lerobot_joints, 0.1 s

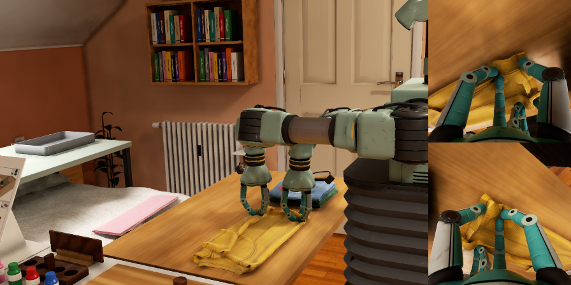R joints 73 27 -86 121 -147 116 143, 397 -81 18, 5 0 -100, 0 100 0, 23, tips 0 -35 147, 9 6 146, -10 6 147. L joints 90 -5 -107 65 -108 89 -48, 526 -81 19, -2 0 -100, 0 -100 0, 30, tips 0 46 148, 10 -6 147, -10 -6 146. Torso joints 317. Base. Camera -106 1273 558, 48 -85 -21, -87 -49 -5
{"right_j1.pos": 73.1, "right_j2.pos": 27.4, "right_j3.pos": -86.5, "right_j4.pos": 120.8, "right_j5.pos": -146.8, "right_j6.pos": 115.7, "right_j7.pos": 143.4, "right_grip.pos": 16, "right_thumb_x.pos": 0.0, "right_thumb_y.pos": -35.0, "right_thumb_z.pos": 146.8, "right_index_x.pos": 9.1, "right_index_y.pos": 5.7, "right_index_z.pos": 146.2, "right_middle_x.pos": -10.5, "right_middle_y.pos": 6.0, "right_middle_z.pos": 146.6, "left_j1.pos": 89.5, "left_j2.pos": -4.7, "left_j3.pos": -107.3, "left_j4.pos": 64.7, "left_j5.pos": -108.1, "left_j6.pos": 88.9, "left_j7.pos": -47.8, "left_grip.pos": 21, "left_thumb_x.pos": 0.0, "left_thumb_y.pos": 46.0, "left_thumb_z.pos": 148.4, "left_index_x.pos": 10.3, "left_index_y.pos": -5.9, "left_index_z.pos": 146.7, "left_middle_x.pos": -9.7, "left_middle_y.pos": -5.8, "left_middle_z.pos": 145.9, "t1.pos": 316.6, "forward.pos": 0.0, "left.pos": 0.0, "turn_left.pos": 0.0}

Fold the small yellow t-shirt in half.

{"right_j1.pos": 72.7, "right_j2.pos": 27.6, "right_j3.pos": -86.4, "right_j4.pos": 120.7, "right_j5.pos": -146.8, "right_j6.pos": 115.3, "right_j7.pos": 143.4, "right_grip.pos": 16, "right_thumb_x.pos": 0.0, "right_thumb_y.pos": -33.8, "right_thumb_z.pos": 146.8, "right_index_x.pos": 9.7, "right_index_y.pos": 5.6, "right_index_z.pos": 146.5, "right_middle_x.pos": -10.6, "right_middle_y.pos": 5.7, "right_middle_z.pos": 146.5, "left_j1.pos": 89.2, "left_j2.pos": -4.9, "left_j3.pos": -107.6, "left_j4.pos": 64.3, "left_j5.pos": -108.1, "left_j6.pos": 88.9, "left_j7.pos": -48.0, "left_grip.pos": 17, "left_thumb_x.pos": 0.0, "left_thumb_y.pos": 33.6, "left_thumb_z.pos": 150.3, "left_index_x.pos": 10.6, "left_index_y.pos": -6.1, "left_index_z.pos": 147.0, "left_middle_x.pos": -10.1, "left_middle_y.pos": -5.5, "left_middle_z.pos": 147.1, "t1.pos": 316.4, "forward.pos": 0.0, "left.pos": 0.0, "turn_left.pos": 0.0}
